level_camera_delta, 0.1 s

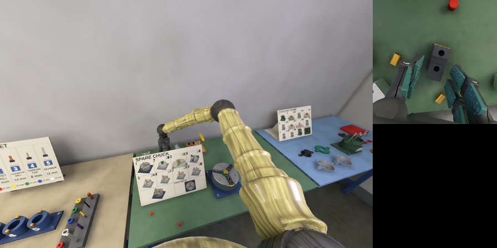R -177 787 721, -1 100 -6, -99 0 14, 50. Base. Camera 831, 0 57 82, 100 0 0

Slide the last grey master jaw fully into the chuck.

R500500499500499500460 B500500500
